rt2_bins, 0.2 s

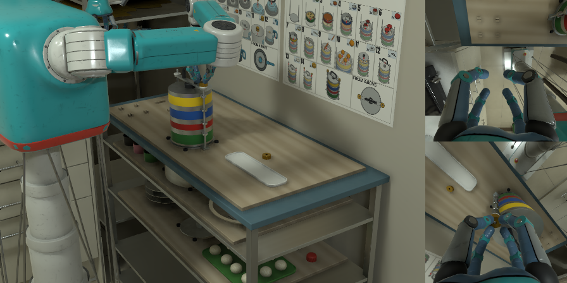R 475 -75 235, 1 0 -100, 10 100 0, 20, tips 0 -14 123, 15 0 123, 0 19 125, -13 0 123. L 364 327 300, 1 0 -100, 65 -76 0, 38, tips 0 26 123, 26 0 123, 0 -26 123, -25 0 123. Base. Camera -493 -1446 750, 54 74 -39, 80 -60 -2

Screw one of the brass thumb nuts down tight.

0 128 128 129 128 128 127 214 128 125 128 131 128 128 128 131 128 123 128 128 128 128 128 128 128 128 178 128 128 128 128 128 128 128 128 128 128 128 128 128 128 128
